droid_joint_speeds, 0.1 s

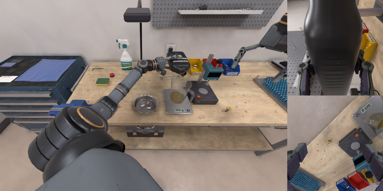R joints 111 -22 2 8 -112 24, 608 20 351, -1 0 -100, 0 100 0, 106. L joints 26 38 75 111 -42 18, 711 359 222, 86 -51 1, 2 2 -100, 56. Torso joints 745. Camera 112 60 579, 48 49 -73, 71 -70 0

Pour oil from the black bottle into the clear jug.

[0.00, 0.00, 0.00, 0.00, 0.00, 0.00, 0.00, 0.01, -0.01, -0.01, -0.01, 0.00, -0.01, 0.56, 0.000]
